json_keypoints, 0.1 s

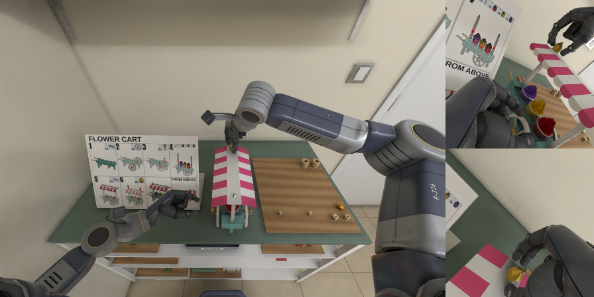R 532 -33 255, 0 0 -100, 98 20 0, 34, tips 15 23 124, 24 71 125, 7 71 125, -10 41 65, -22 40 59. L 363 90 149, -2 -97 -26, -100 2 0, 14, tips 15 -26 124, 15 -68 126, 7 -44 74, -10 -40 66, -22 -40 59. Base. Head 0 41. Camera 117 1 608, 75 0 -66, 0 -100 0
{"right": {"points": [532.5, -32.6, 375.2, 505.7, -38.1, 255.3, 558.3, -27.5, 255.1], "thumb": [15.1, 22.6, 124.4], "index": [23.6, 71.3, 125.4], "middle": [6.6, 71.1, 125.2], "ring": [-9.9, 40.8, 65.3], "little": [-21.9, 39.7, 59.3]}, "left": {"points": [365.6, 205.4, 180.6, 346.2, 89.9, 149.4, 380.5, 89.2, 149.3], "thumb": [15.3, -26.4, 124.2], "index": [15.5, -67.7, 125.7], "middle": [6.5, -43.6, 73.9], "ring": [-9.8, -40.0, 65.8], "little": [-21.7, -39.6, 59.3]}, "base": [0.0, 0.0, 0.000], "head": [0.000, 0.721]}

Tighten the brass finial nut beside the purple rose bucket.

{"right": {"points": [532.3, -32.7, 375.8, 508.7, -45.5, 255.8, 556.3, -20.8, 255.8], "thumb": [15.2, 22.6, 124.4], "index": [24.1, 71.6, 125.4], "middle": [6.6, 70.9, 125.1], "ring": [-9.9, 39.9, 65.7], "little": [-20.9, 38.7, 60.0]}, "left": {"points": [365.7, 205.3, 180.7, 346.1, 89.8, 149.5, 380.7, 89.2, 149.4], "thumb": [15.4, -26.3, 124.3], "index": [15.3, -67.6, 125.6], "middle": [5.7, -43.7, 74.1], "ring": [-9.9, -40.0, 65.8], "little": [-21.7, -39.6, 59.4]}, "base": [0.0, 0.1, 0.000]}
